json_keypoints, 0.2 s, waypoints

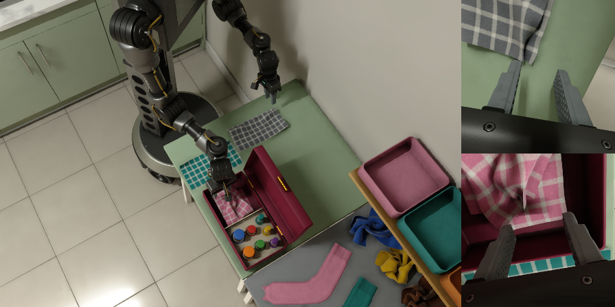R 467 -408 59, 4 -3 -100, -53 -85 0, 52. L 457 67 62, 26 -16 -95, -81 49 -31, 36. Base. Camera 714 -936 1753, -16 37 -91, 89 46 3
{"right": {"points": [461.6, -404.2, 178.7, 486.1, -377.0, 58.8, 447.8, -438.6, 59.0]}, "left": {"points": [425.7, 86.0, 176.4, 434.5, 80.6, 53.6, 480.4, 52.7, 71.1]}, "base": [0.0, 0.0, 0.000]}

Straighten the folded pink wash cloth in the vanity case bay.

{"right": {"points": [460.1, -403.4, 172.6, 483.6, -375.8, 52.6, 445.3, -437.3, 52.8]}, "left": {"points": [425.9, 86.1, 176.2, 434.8, 80.6, 53.4, 480.6, 52.8, 70.9]}}
